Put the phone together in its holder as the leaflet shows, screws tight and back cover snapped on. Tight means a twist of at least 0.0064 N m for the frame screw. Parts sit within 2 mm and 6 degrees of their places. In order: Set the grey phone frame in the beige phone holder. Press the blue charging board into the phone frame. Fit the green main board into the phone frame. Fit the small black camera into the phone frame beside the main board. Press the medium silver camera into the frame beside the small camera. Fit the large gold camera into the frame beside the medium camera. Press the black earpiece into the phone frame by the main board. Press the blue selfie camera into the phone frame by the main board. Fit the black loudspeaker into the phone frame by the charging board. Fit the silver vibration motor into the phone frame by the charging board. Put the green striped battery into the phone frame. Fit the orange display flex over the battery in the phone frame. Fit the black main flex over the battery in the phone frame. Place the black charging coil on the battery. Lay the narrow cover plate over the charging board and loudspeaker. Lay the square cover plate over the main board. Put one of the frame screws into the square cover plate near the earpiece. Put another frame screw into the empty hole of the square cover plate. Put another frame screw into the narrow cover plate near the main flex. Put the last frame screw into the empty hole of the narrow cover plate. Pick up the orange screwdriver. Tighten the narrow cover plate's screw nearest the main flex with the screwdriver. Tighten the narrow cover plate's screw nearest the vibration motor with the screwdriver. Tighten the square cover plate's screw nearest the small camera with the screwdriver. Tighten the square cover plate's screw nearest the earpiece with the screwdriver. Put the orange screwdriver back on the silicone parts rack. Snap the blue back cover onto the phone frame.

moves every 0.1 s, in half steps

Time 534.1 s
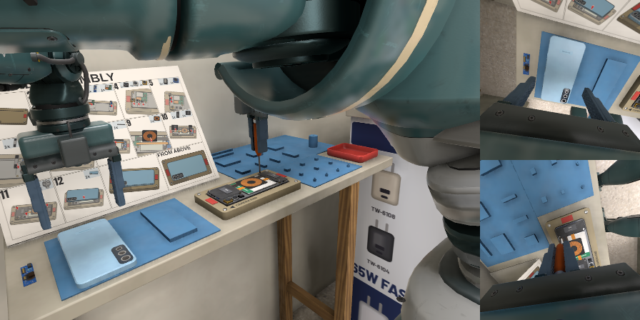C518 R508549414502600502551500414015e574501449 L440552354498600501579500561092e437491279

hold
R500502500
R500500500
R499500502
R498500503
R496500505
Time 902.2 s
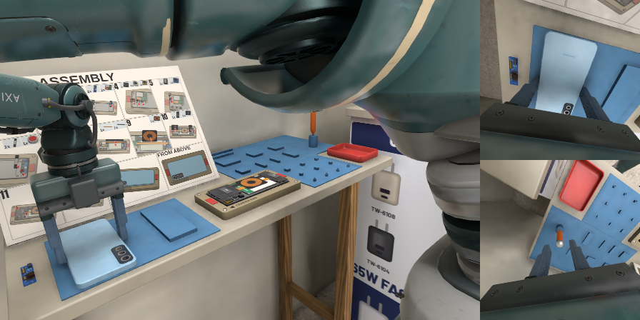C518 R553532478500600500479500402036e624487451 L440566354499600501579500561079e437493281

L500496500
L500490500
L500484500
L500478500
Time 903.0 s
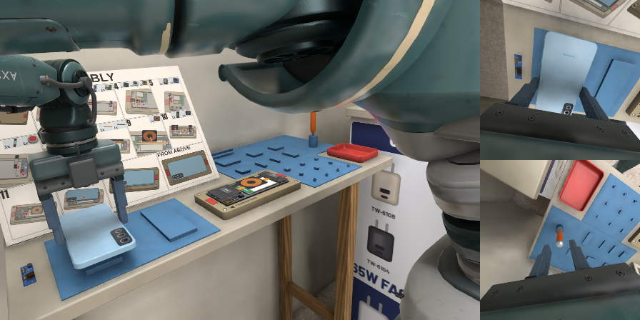C518 R553532478500600500479500402036e624487451 L442559355499600502581500558079e437492280

L522492517500522500500
L530494520500526500500
L533494522500528500500
L538494526500528500500
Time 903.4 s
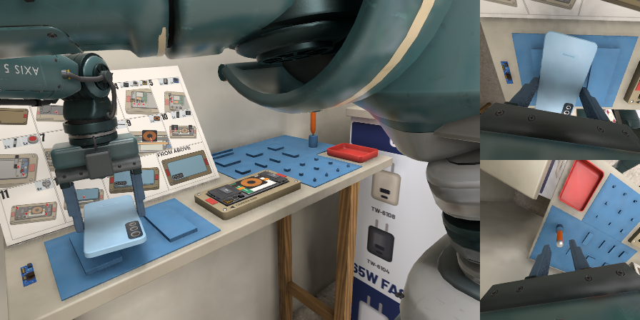C518 R553532478500600500479500402036e624487451 L448557360499600502591500542079e435492285

L543496529500528500500e489498539
L547496530500530500500
L550496530500532500500
L552496531498534499500
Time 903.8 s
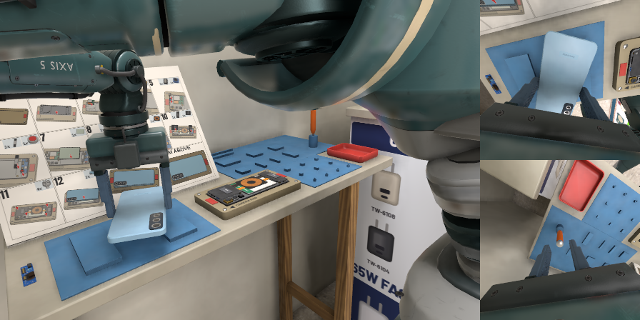C518 R553532478500600500479500402036e624486451 L458557366499600502598500520079e433493294

L554498535500536500500
L557500537501536498500
L558500536501534498500e497502565
L556500535500534500500
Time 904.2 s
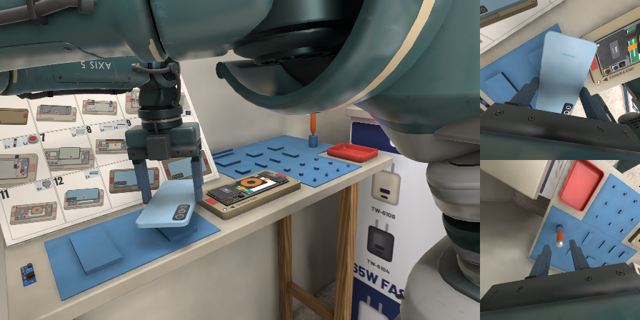C518 R553532478500600500479500402036e624487451 L470557374500600502600500494079e432494307

L555500533500536500500
L555500536500536500500
L554502538500536500500
L553500539501536498500
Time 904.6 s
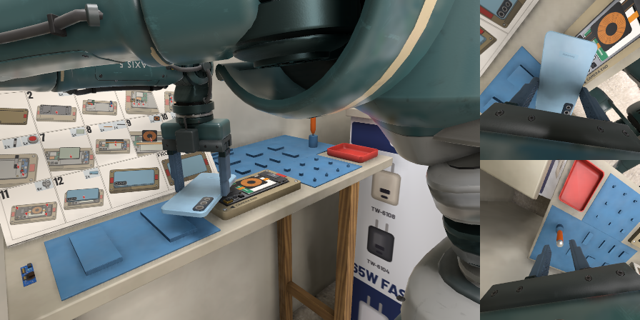C518 R553532478500600500479500402036e623487451 L482557381500600501595500468079e433495322

L552500541501534498500
L548500543500534500500
L542500541500534500500
L538502536500532500500
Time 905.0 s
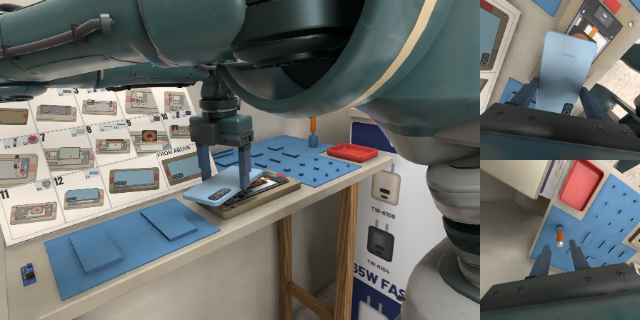C518 R553532478500600500479500402036e623487451 L492557390501600501584500445079e437496336

L538502533501530498500
L536504532501528498500e521496546
Re500496500 L531504528500526500500
L526504525500524500500
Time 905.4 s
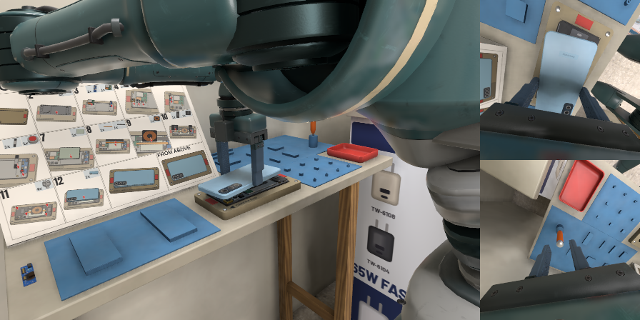C518 R553532478500600500479500402036e623488451 L499558396501600501572500431079e442495346

L520506520502524501500
L515510514500520500500
L508508509500512500500
L503510502
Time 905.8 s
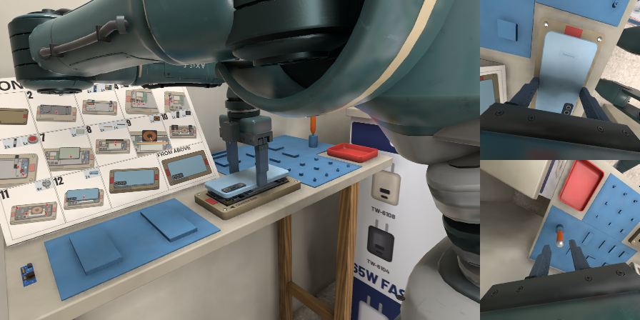C518 R553532478500600500479500402036e624487451 L502559399501600501562500421079e444496351

L500508500
L500506500
hold
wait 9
L500502500
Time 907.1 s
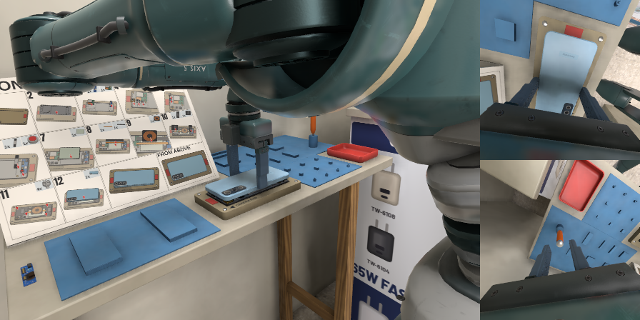C518 R553532478500600500479500402036e624487451 L502560399501600501562500421079e445497351

L500504500
L500504500
L500502500
L500502500
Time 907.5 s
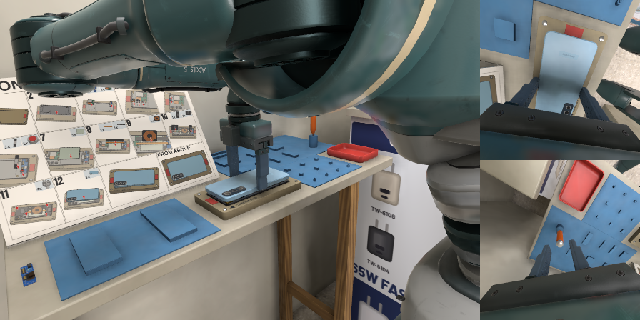C518 R553532478500600500479500402036e624487451 L502561399501600501562500421079e445497351

hold
L500502500
L500502500
L500502500
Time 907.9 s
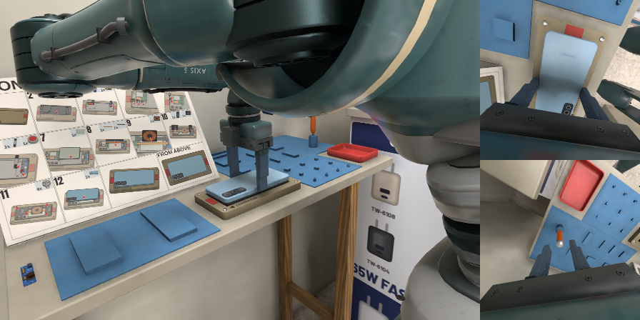C518 R553532478500600500479500402036e624487451 L502561399501600501562500421079e445497351

L500502500
L500502500
hold
L500502500
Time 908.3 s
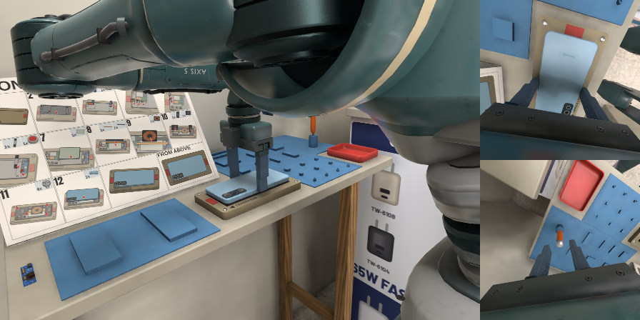C518 R553532478500600500479500402036e624487451 L502562399501600501562500421079e445497351

hold
L500502500
L500502500
L500504500
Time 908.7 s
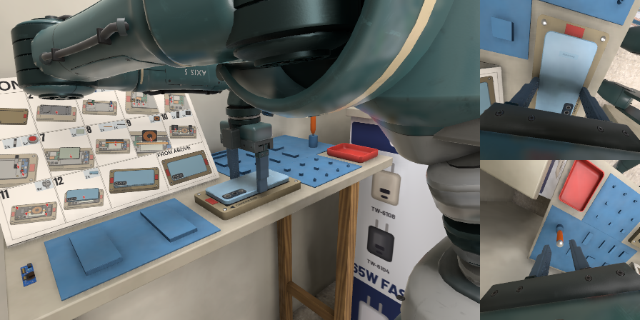C518 R553532478500600500479500402036e624487451 L502562399501600501562500421079e445498351

hold
L500502500
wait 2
L497502500
hold
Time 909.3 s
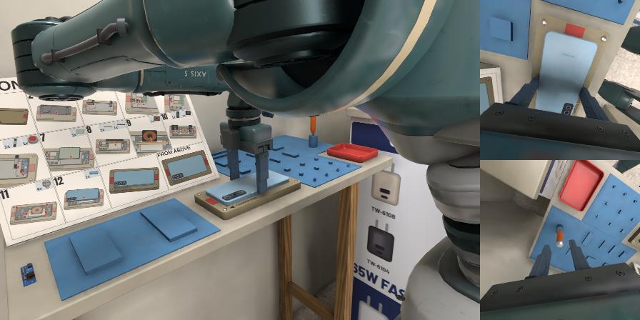C518 R553532478500600500479500402036e624487451 L502563399501600501562500421079e445498351

L498502499
L498502499
L498504499
hold
L500500500
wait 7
L499502502
hold
hold
L499504502
hold
hold
L499506502
hold
hold
L499508502
hold
L499510502
hold
L499512502
hold
L499514502
hold
L499500502
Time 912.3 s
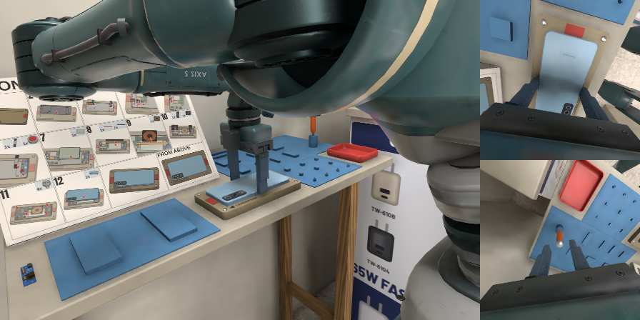C518 R553532478500600500479500402036e624487451 L502563399501600501562500421079e445498351

hold
hold
hold
hold
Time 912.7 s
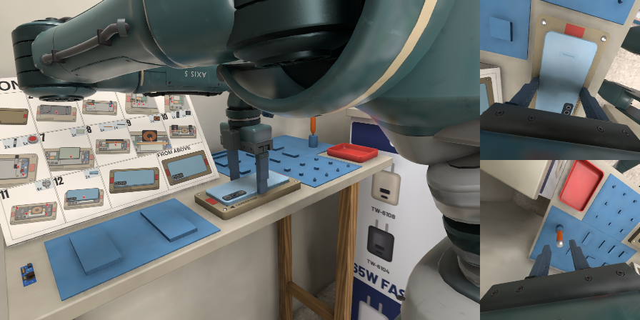C518 R553532478500600500479500402036e624487451 L502563399501600501562500421079e445498351

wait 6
L499498502
hold
hold
L499500502
hold
hold
hold
hold
hold
L499500502502500501525
hold
hold
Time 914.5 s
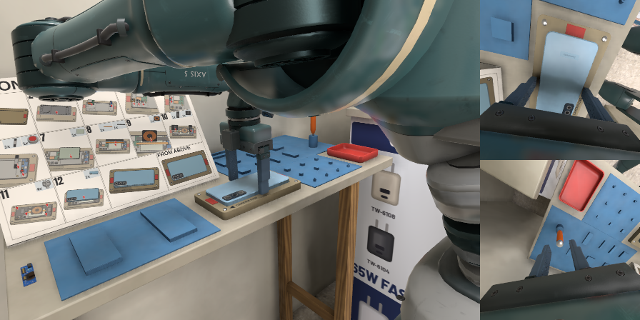C518 R553532478500600500479500402036e624487451 L502563399501600501562500421093e445498351

hold
hold
hold
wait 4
L500498500
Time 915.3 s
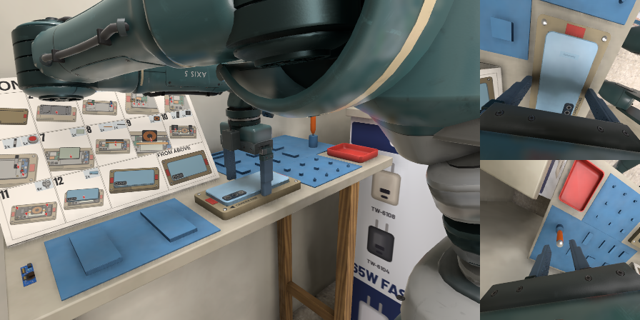C518 R553532478500600500479500402036e624487451 L502563399501600501562500421104e445498351

L500492500
L500484500
L499476502
L499468502
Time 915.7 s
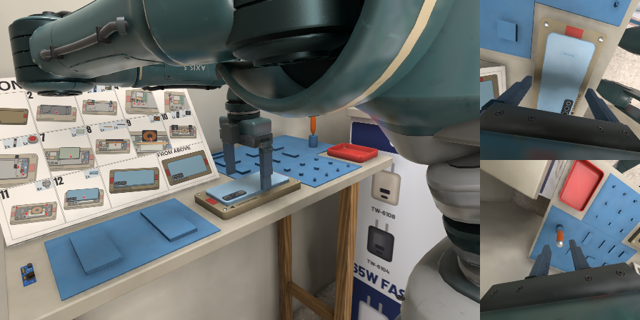C518 R553532478500600500479500402036e624487451 L502559399501600501562500421104e444496351

L500462500
L500458500
L500458500
L499458502
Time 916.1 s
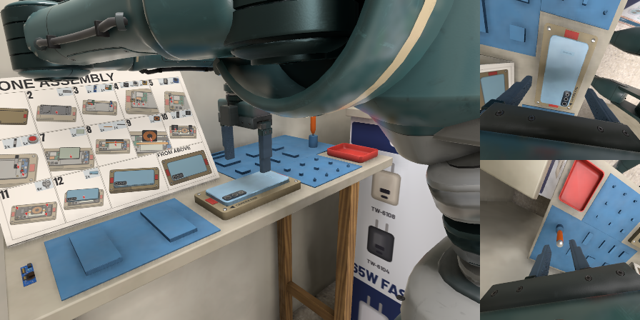C518 R553532478500600500479500402036e624487451 L502550399501600501562500421104e444492351

L497460500
L500460500
L501466498
L500476500
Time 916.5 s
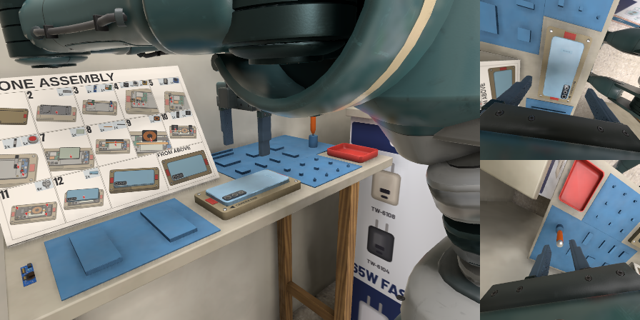C518 R553532478500600500479500402036e624487451 L502542399501600502562501421104e444488350

L500488500
hold
hold
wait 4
R501498498500500500540 L494500491
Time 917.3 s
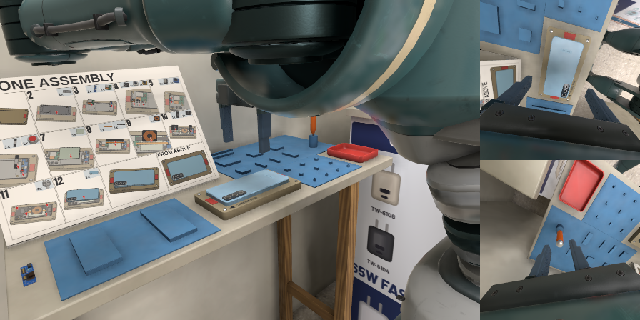C518 R553532478500600500479500402036e624487451 L502542399501600501562500421104e444487350

R504494495500500500540 L489498482
R504490491500500500540 L482494474
R504488491500500500540 L477490468
R506486489500500500540 L470488460
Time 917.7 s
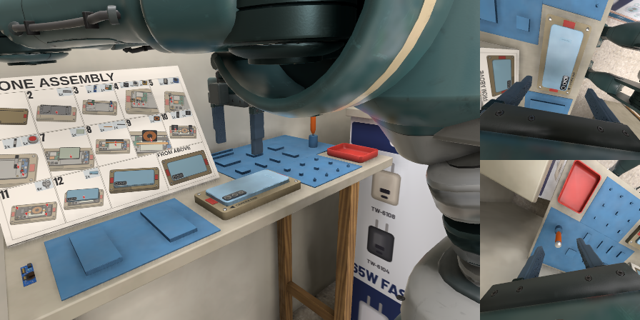C518 R554530477500600500479500402068e625486451 L497540393501600502562501421104e441487345

R507484488500500500540 L466488455
R508482486 L463488450
R508482486 L461488449
R509482484 L459488447
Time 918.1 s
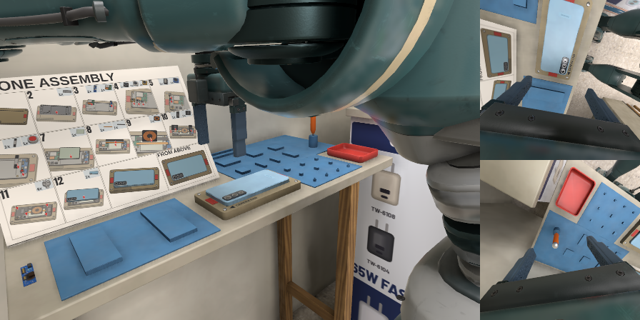C518 R555526474500600500479500402100e626485450 L490538384501600502562501421104e435486332

R510484483 L458486446
R510484483 L459486447
R509482484 L461486449e491490426
R507484488 L463488452
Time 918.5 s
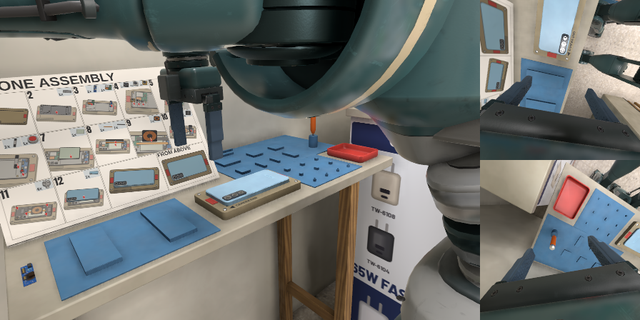C518 R557522470500600500479500402104e629484449 L481535371501600502562501421104e432485316

R507486488 L467490458
R507488488 L470490460
R506488489 L474490465
R503490492 L479492472
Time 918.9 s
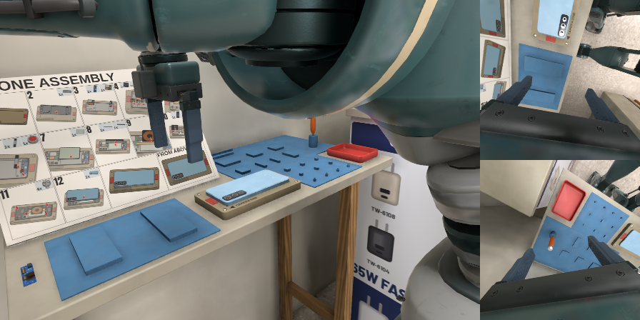C518 R559520468500600500479500402104e630484449 L475532363501600502562501421104e432485302

R501492496 L484496481
R501496498 L493498490
L498500496
hold
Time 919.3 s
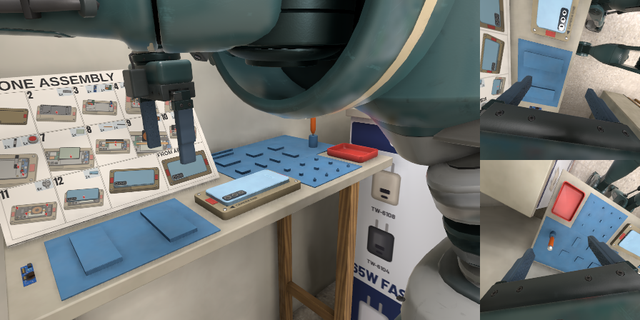C518 R559519467500600500479500402104e630483448 L473532361501600502562501421104e432485298

hold
hold
hold
hold
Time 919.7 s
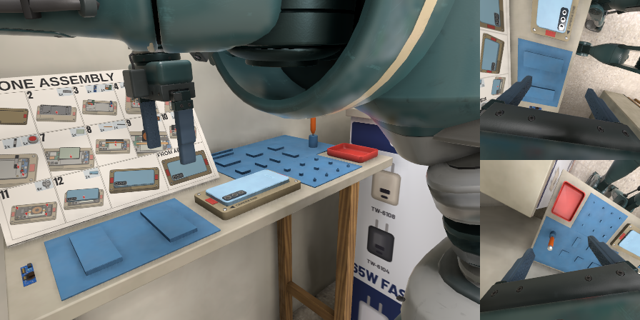C518 R559519467500600500479500402104e630483448 L473532361501600501562500421104e432485298

hold
hold
hold
hold
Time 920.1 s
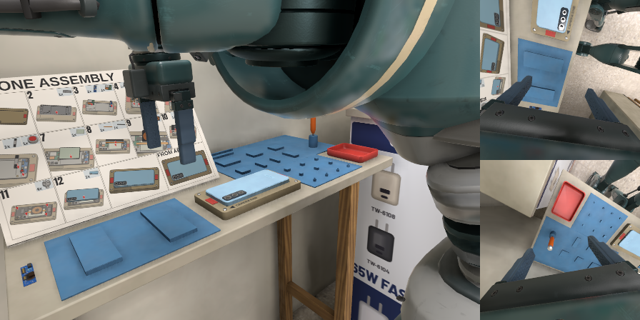C518 R559519467500600500479500402104e630483448 L473532361501600501562500421104e432485298

done
